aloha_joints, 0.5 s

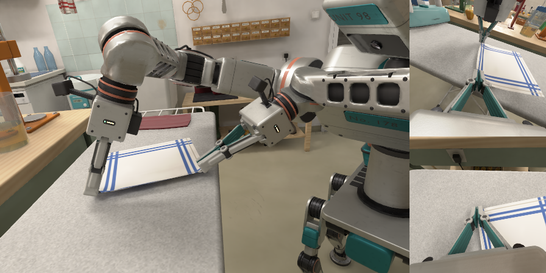R joints -27 144 87 75 -138 114 29, 846 -343 914, 39 -22 -90, -49 -87 0, 2. L joints 152 -7 -92 102 -162 90 66, 652 -231 913, 78 -44 -45, -49 -87 0, 2. Torso joints 47. Camera 958 119 1176, -61 -69 -40, -72 69 -10
[2.659, -0.130, -1.609, 1.778, -2.826, 1.571, 1.150, 0.01, -0.467, 2.520, 1.521, 1.309, -2.410, 1.998, 0.498, 0.01, 0.047]

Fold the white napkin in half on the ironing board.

[2.644, -0.102, -1.609, 1.786, -2.825, 1.543, 1.138, 0.04, -0.474, 2.522, 1.522, 1.326, -2.428, 1.971, 0.516, 0.02, 0.047]
